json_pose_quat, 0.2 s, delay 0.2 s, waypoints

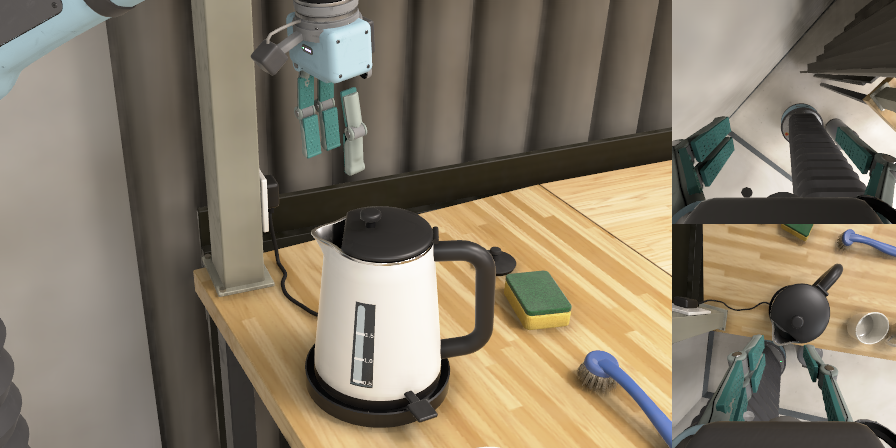R 356 -473 1232, 8 -4 -100, -50 -87 -1, 50. L 551 212 1298, 0 0 -100, 0 -100 0, 120. Camera -447 -845 1654, 78 36 -51, 42 -91 0
{"right": {"position": [0.356, -0.473, 1.232], "rotation": [0.008, 0.965, -0.258, 0.043], "gripper": 0.050}, "left": {"position": [0.551, 0.212, 1.298], "rotation": [0.000, 1.000, 0.000, 0.001], "gripper": 0.120}}

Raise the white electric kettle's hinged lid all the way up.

{"right": {"position": [0.369, -0.505, 1.217], "rotation": [0.018, 0.951, -0.303, 0.056]}, "left": {"rotation": [0.000, 1.000, 0.000, 0.000]}}
